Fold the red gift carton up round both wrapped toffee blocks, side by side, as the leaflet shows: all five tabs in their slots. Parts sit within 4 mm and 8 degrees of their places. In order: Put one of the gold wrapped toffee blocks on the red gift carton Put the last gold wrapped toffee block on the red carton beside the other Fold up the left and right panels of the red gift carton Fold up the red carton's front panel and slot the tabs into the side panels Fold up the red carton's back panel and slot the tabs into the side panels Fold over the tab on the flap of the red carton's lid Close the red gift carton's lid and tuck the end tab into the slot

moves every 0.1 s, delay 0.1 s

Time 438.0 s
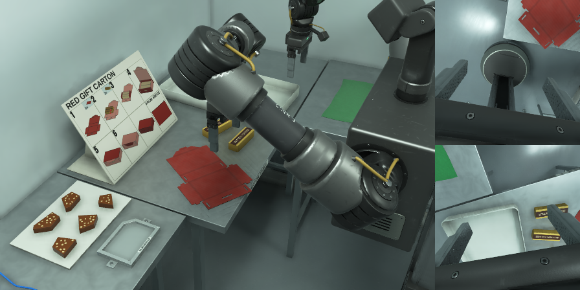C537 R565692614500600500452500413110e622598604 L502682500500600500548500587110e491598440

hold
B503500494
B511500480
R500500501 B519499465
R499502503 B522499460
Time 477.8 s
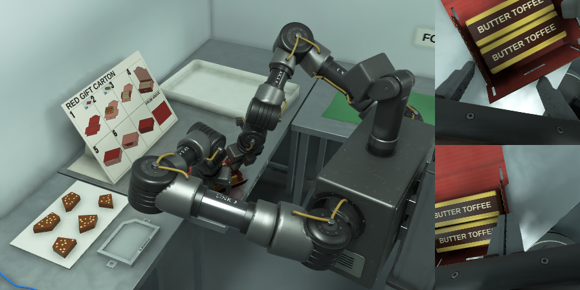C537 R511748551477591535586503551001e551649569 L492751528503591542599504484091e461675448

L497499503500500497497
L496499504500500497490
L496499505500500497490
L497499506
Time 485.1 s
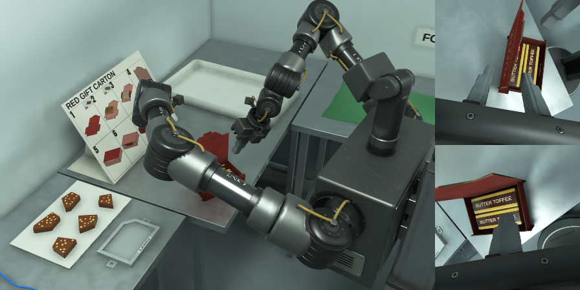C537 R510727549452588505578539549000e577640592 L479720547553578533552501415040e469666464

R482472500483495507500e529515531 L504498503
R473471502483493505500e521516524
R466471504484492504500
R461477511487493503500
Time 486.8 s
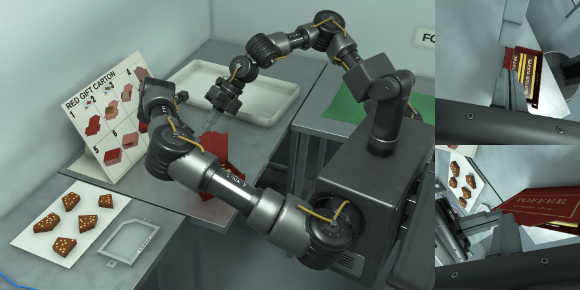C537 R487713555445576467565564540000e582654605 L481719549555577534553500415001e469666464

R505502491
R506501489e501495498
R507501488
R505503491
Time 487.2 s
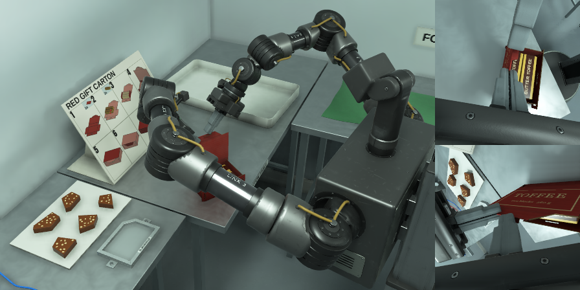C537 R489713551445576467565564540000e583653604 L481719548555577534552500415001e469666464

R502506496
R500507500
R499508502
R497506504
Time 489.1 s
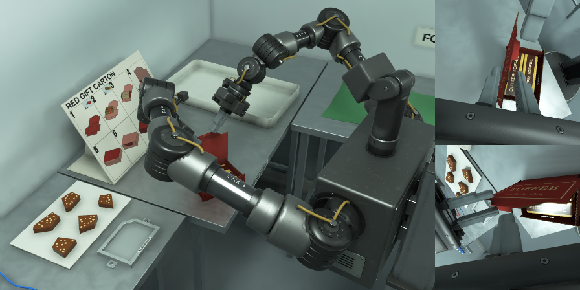C537 R493711554445576466565564540000e587653606 L482719549554577534553500415022e470665464

R487506528 L520490506
R488516515 L521494505499500501500
R489527505 L519497496499500502500
R490536501e488518502 L516499485499500502500
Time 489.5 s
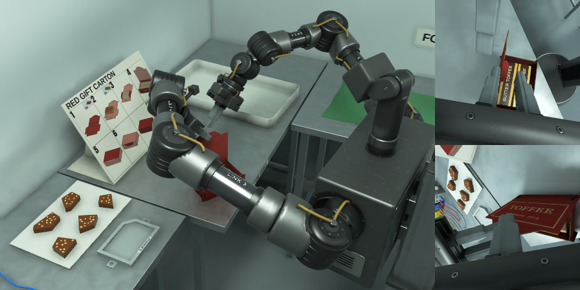C537 R488717562446577466565564540000e584658608 L491716550553578533552500415022e470665464

R492540498 L516503476499500502500
R495540494 L517507472499500502500
R498540492 L518512470499500502500
R499539492 L519517470
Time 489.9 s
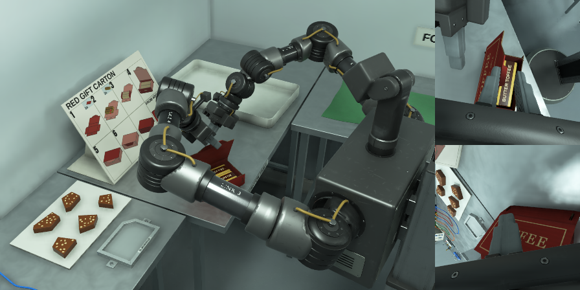C537 R485735560446577466565564540000e579668608 L498719539550580532553501415022e464669453

R500535493 L517523473498500502500
R500530494e493516500 L515528476497500503500
R501522496 L513530480497501503500
R502515497 L511531484497501503500
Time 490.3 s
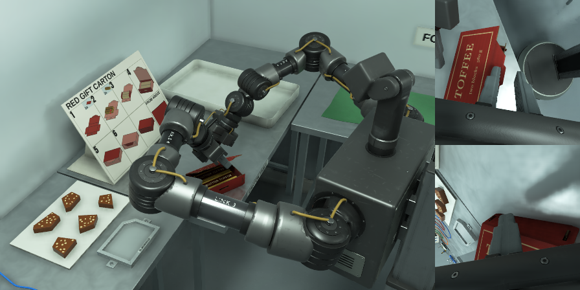C537 R485748558445577466565564540000e576675609 L504730528547583530553501415022e460676446

R501507498 L508530488497500503500
L505526492498500503500e499509500
R500500500 L503520496499500502500
L502515497499500502500
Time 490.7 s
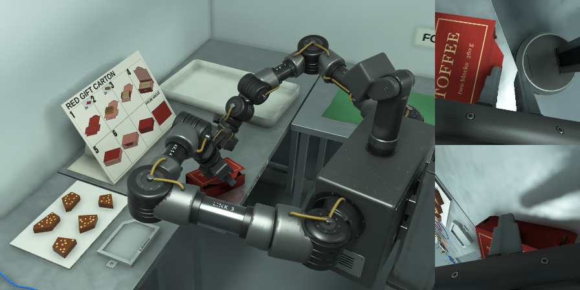C537 R485750557445577466565564540000e576677609 L507741525543586527553500415022e459681446

L501508499
hold
L500501500
hold
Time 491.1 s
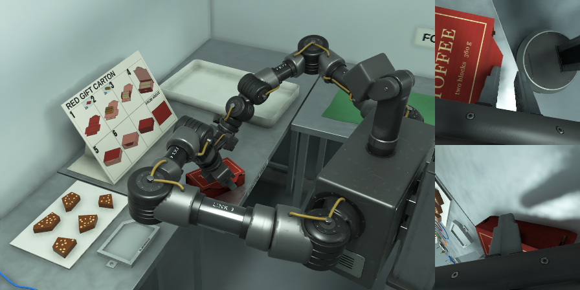C537 R485750557445577466565564540000e576677609 L507743524542587527553500415022e459682446

hold
R502500496 L500501499
R504500493 L501502498
R503500493 L501504498500500501500
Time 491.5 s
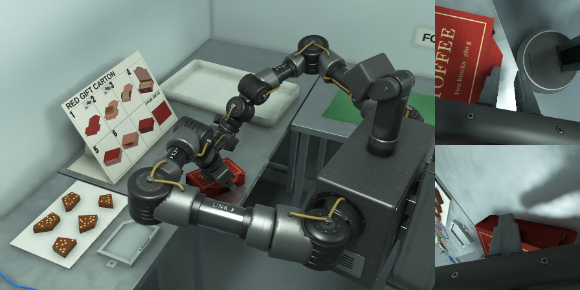C537 R486750556445577466565564540000e576677609 L507744524542587527553500415022e459682446

R502500495 L501506498502500502500
L500507499504500502500
R501500499 L499506500505500503500
L499506501506500504500
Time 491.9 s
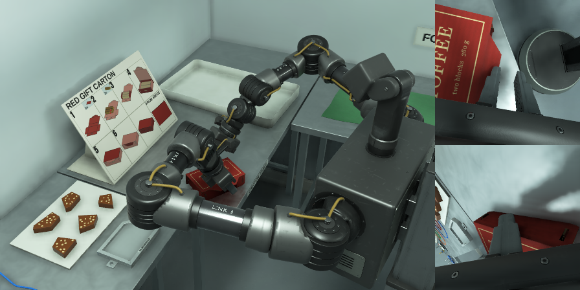C537 R486750555445576466565564540000e576677609 L507746523540587531553506415022e458685444

L499506501506500504500
L499506502506499504500
L499506502505499503500
L498505503503500502500
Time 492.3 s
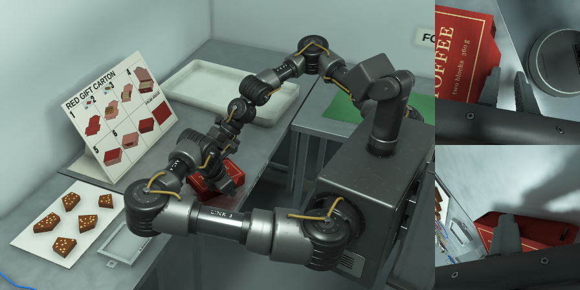C537 R486750555445576466565564540000e576677609 L507749524535585539553516417022e457687441

L498504503
L498503503
hold
L499501502
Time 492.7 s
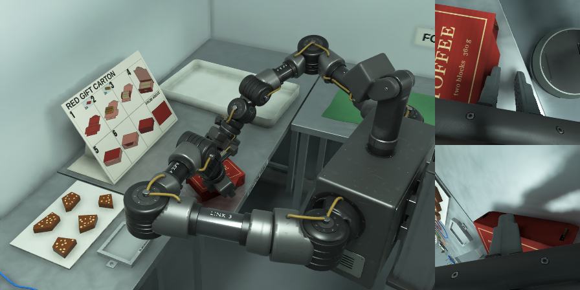C537 R486750555445576466565564540000e576677609 L506750525534585539552517416022e457688442

hold
hold
hold
hold
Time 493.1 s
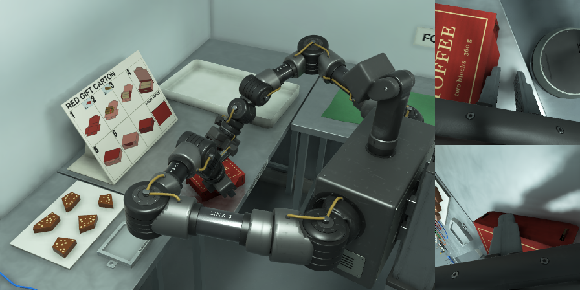C537 R486750555445576466565564540000e576677609 L506750525534585539552517416022e458688442

hold
L499500501
L499499502
L498499503
L498499503
L498499503
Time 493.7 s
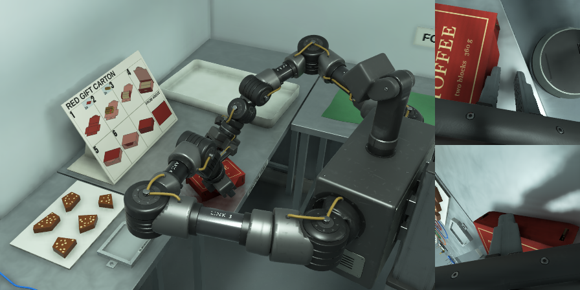C537 R486750555445576466565564540000e576677609 L506750525534585539552517416021e458688442

L498499503
L498500503
hold
L499500502
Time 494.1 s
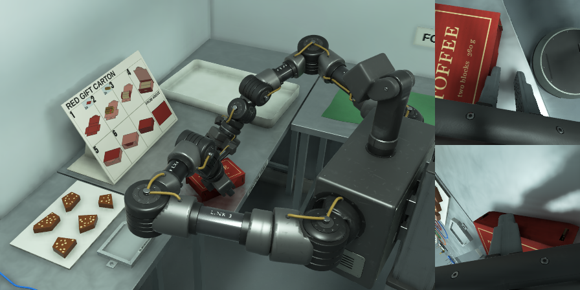C537 R486750555445576466565564540000e576677609 L505750526534585539552517416022e458688443

L498500503
L498501503
L498501504
hold
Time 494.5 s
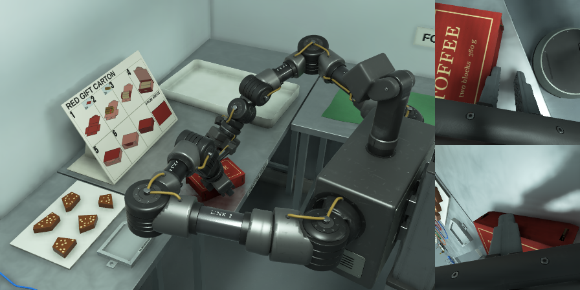C537 R486750555445576466565564540000e576677609 L505750527535586539552517416021e458688443

hold
hold
R499499501 L501499499
R498495505500499500540 L502497495
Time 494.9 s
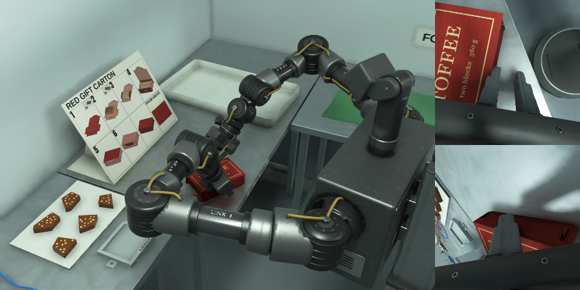C537 R486750555445577466565564540000e576677609 L505751527534586539552517416022e458689443

R501478509500500500540 L501482490
R508462511500500500540 L497466486500500500540
R520456511500500500540e526470507 L489458482500500500540e500470476
R530460511500500500540 L479458480500500500540
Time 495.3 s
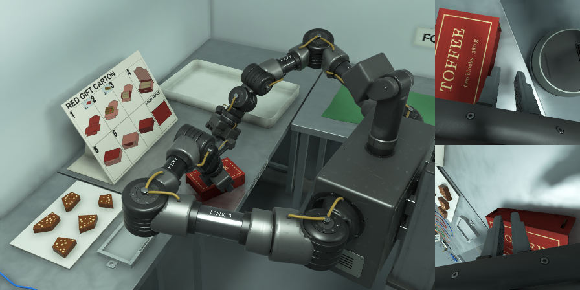C537 R490737560445576466565564540026e582668610 L503739521534585539552517417036e457681436

R535463511500500500540 L471460479500500500540
R535467511500500500539 L469464480500501500530
R529472508 L473470483
R522480505500499499500 L481479488
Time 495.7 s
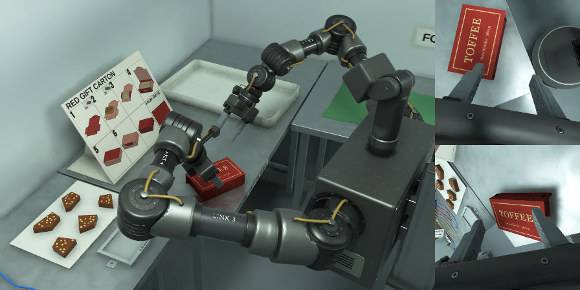C537 R504722564444576466565565540080e598660614 L491723513534585540552518416081e458672424

R512490503 L490490494
hold
hold
L500500501
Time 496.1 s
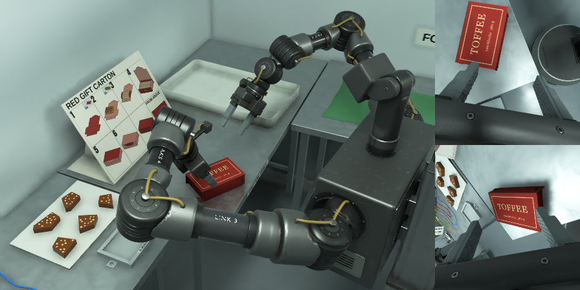C537 R507720565446577466565564541080e601659615 L488721511534585539552518416080e458670423

hold
hold
hold
hold
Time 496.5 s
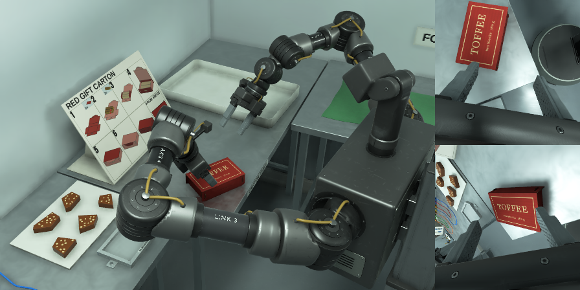C537 R507720564446577466565564541080e601659615 L488720511534585539552518416080e458670423

hold
hold
hold
hold
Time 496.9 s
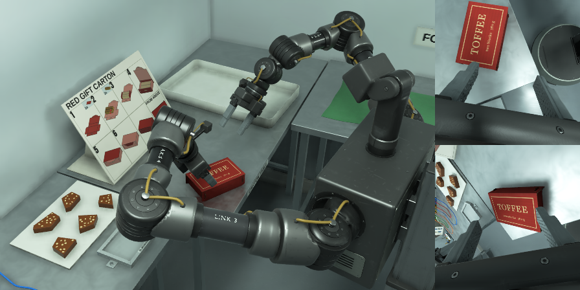C537 R507720564446577466565564541080e601659615 L488720512534585539552518416080e458670423

hold
hold
hold
hold
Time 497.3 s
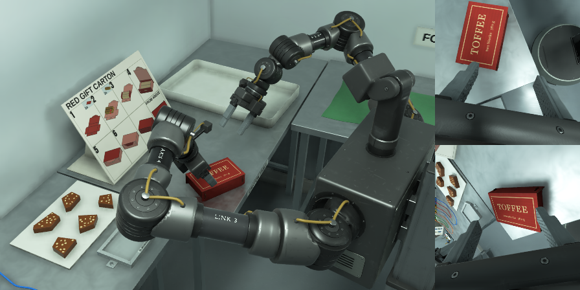C537 R507720564446577466565564541080e601659615 L488720512534585539552518416080e458670423

done
